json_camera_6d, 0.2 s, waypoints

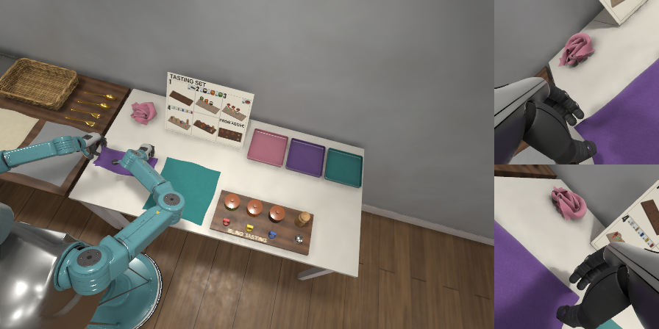R -472 -25 1296, -9 44 89, 16 -88 45, 37, tips 15 21 124, 21 73 125, 4 73 125. L -693 -73 1289, -7 45 89, -22 86 -45, 36, tips 15 -21 125, 21 -72 126, 4 -72 125. Base. Camera 2051, 10 -45 -89
{"right": {"position": [-0.472, -0.025, 1.296], "rotation": [-0.983, -0.186, -0.011, 0.160, -0.877, 0.453], "gripper": 0.037, "thumb": [0.015, 0.021, 0.124], "index": [0.021, 0.073, 0.125], "middle": [0.004, 0.073, 0.125]}, "left": {"position": [-0.693, -0.073, 1.289], "rotation": [0.972, 0.233, -0.038, -0.225, 0.863, -0.452], "gripper": 0.036, "thumb": [0.015, -0.021, 0.125], "index": [0.021, -0.072, 0.126], "middle": [0.004, -0.072, 0.125]}, "base": [0.000, 0.000, 0.000]}

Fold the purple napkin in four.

{"right": {"position": [-0.475, -0.021, 1.287], "rotation": [-0.995, -0.062, -0.076, 0.022, -0.894, 0.447], "gripper": 0.039, "thumb": [0.015, 0.020, 0.124], "index": [0.021, 0.074, 0.125], "middle": [0.004, 0.074, 0.125]}, "left": {"position": [-0.694, -0.074, 1.267], "rotation": [0.974, 0.187, -0.125, -0.223, 0.862, -0.455], "gripper": 0.040, "thumb": [0.015, -0.019, 0.125], "index": [0.021, -0.073, 0.126], "middle": [0.004, -0.073, 0.125]}, "base": [0.000, 0.000, 0.000]}
